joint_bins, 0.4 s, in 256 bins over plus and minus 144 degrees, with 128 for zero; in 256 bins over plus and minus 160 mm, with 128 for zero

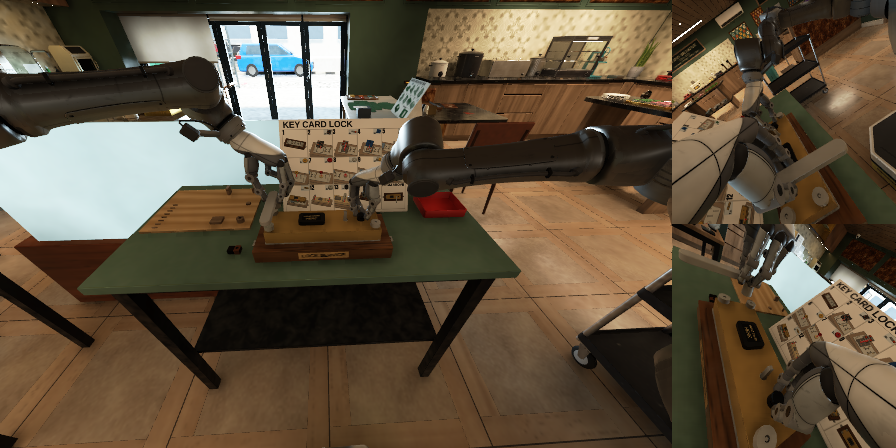R joints 94 65 -86 121 74 -48 46, 629 -103 97, 0 1 -100, 77 64 0, 10, tips 16 35 134, 26 65 136, 6 57 135, -11 47 60. L joints 101 62 -80 97 134 -64 -38, 613 120 164, -6 0 -100, 0 100 0, 18, tips 15 -32 134, 26 -65 136, 7 -66 135, -12 -46 60. Torso joints 530. Base. Camera 142 -5 442, 79 -4 -62, -6 -100 0

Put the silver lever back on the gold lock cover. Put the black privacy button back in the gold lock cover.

128 128 128 128 128 128 128 32 130 113 133 130 142 133 128 130 128 128 128 128 128 128 128 128 128 128 128 8 128 128 128 128 128 128 128 128 128 128 128 128 128 128 128 128
